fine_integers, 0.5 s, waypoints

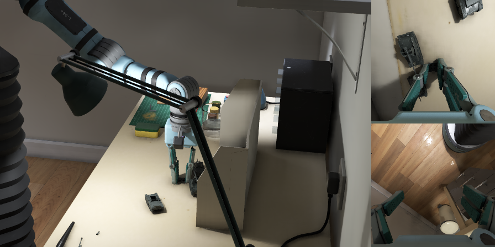R 429 -354 100, 0 0 -100, 0 100 0, 120. L 421 454 19, 0 0 -100, -67 -74 0, 20. Camera 1554 -343 793, -74 53 -41, 57 82 2
42912,-35393,9978,6,-31411,9,11996,42115,45441,1915,-29277,11316,48,1991

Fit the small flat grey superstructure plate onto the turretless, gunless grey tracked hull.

42911,-35391,9975,6,-31413,9,12000,42083,45413,6034,-29278,11319,34,1459
